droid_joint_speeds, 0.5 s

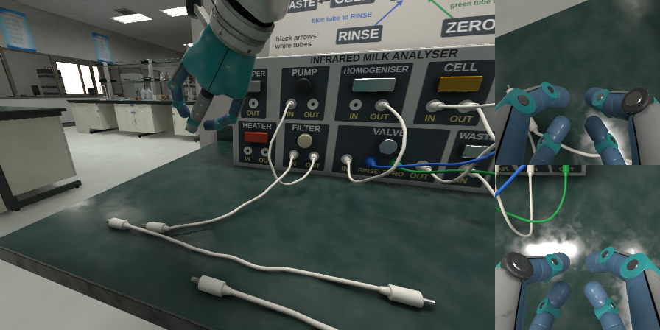R joints 79 102 -57 130 -96 69 9, 448 -368 228, 57 0 -82, -57 -71 -40, 22, tips 0 -18 123, 18 0 123, 0 18 123, -18 0 123. L joints 115 40 -100 115 -93 105 110, 436 201 165, 34 63 -70, 85 11 51, 22, tips 0 17 123, 18 0 123, 0 -18 123, -18 0 123. Torso joints 344. Base. Head 19 19. Camera 166 30 196, 89 31 -32, 33 -95 0

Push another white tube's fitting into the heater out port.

[0.00, -0.01, 0.00, 0.01, -0.01, 0.00, 0.01, 0.82, 0.000, 0.000, 0.000, 0.000, 0.000, 0.000, 0.000, 0.000, 0.000, 0.000, 0.000, 0.000, 0.03, 0.01, -0.34, 0.05, 0.31, -0.21, 0.54, 0.83, 0.000, 0.000, 0.000, 0.000, 0.000, 0.000, 0.000, 0.000, 0.000, 0.000, 0.000, 0.000, 0.003, 0.000, 0.000, 0.000, 0.00, 0.00]
